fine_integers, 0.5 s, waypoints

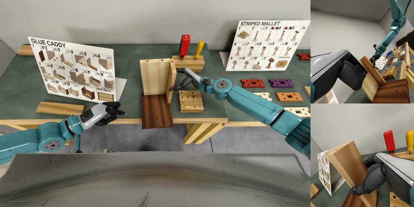R 486 -73 965, -6 90 -42, 100 7 0, 72, tips 15 4 125, 21 91 126, 5 92 125. L 304 126 1011, 36 -64 -68, -44 53 -73, 0, tips 21 -44 80, 17 -47 124, 6 -43 74. Base. Head 0 62. Camera 96 0 1474, 47 0 -88, 0 -100 0
48603,-7311,96460,-14631,-15654,-9327,7247,1474,408,12484,2143,9112,12586,478,9199,12536,30443,12571,101135,-8560,26070,-11684,0,2135,-4421,8050,1746,-4689,12424,619,-4338,7432,0,0,0,-11,10806

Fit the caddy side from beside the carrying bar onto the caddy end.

48489,-7187,96356,-14757,-15566,-9406,7477,1484,295,12481,2146,9220,12585,479,9307,12534,30456,12569,101150,-8559,26068,-11685,0,2131,-4365,8077,1726,-4747,12526,617,-4337,7422,2,9,1,-16,10799
